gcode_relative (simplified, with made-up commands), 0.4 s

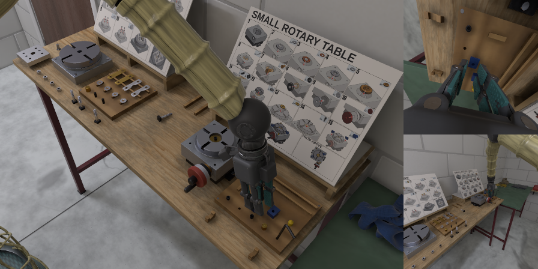R 647 -726 919, -3 -25 -97, 99 -11 0, 24. Base. Camera 181 -946 1650, 53 45 -71, 65 -76 0

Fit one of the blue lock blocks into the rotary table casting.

G91 G1 X2.3 Y0.7 Z-0.1
